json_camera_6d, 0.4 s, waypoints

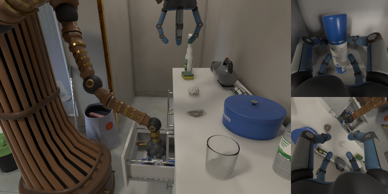R 135 -239 726, 4 91 42, 13 -42 90, 80, tips 0 -50 179, 49 0 179, 0 50 179, -50 0 179. L 77 409 1098, 10 90 42, -60 -28 75, 84, tips 0 53 177, 50 -12 176, 6 -51 177, -49 8 177. Camera 869, -4 -91 -42
{"right": {"position": [0.135, -0.239, 0.726], "rotation": [-0.991, -0.017, 0.135, 0.129, -0.421, 0.898], "gripper": 0.080, "thumb": [0.000, -0.050, 0.179], "index": [0.049, 0.000, 0.179], "middle": [0.000, 0.050, 0.179], "ring": [-0.050, 0.000, 0.179]}, "left": {"position": [0.077, 0.409, 1.098], "rotation": [-0.797, 0.327, -0.508, -0.595, -0.280, 0.754], "gripper": 0.084, "thumb": [0.000, 0.053, 0.177], "index": [0.050, -0.012, 0.176], "middle": [0.006, -0.051, 0.177], "ring": [-0.049, 0.008, 0.177]}}

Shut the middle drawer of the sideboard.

{"right": {"position": [0.135, -0.239, 0.726], "rotation": [-0.991, -0.017, 0.134, 0.129, -0.420, 0.898], "gripper": 0.080, "thumb": [0.000, -0.049, 0.179], "index": [0.049, 0.000, 0.179], "middle": [0.000, 0.050, 0.179], "ring": [-0.051, 0.000, 0.178]}, "left": {"position": [0.077, 0.397, 1.092], "rotation": [-0.792, 0.319, -0.520, -0.602, -0.267, 0.753], "gripper": 0.098, "thumb": [0.000, 0.060, 0.178], "index": [0.059, 0.000, 0.178], "middle": [0.002, -0.059, 0.179], "ring": [-0.058, 0.001, 0.179]}}
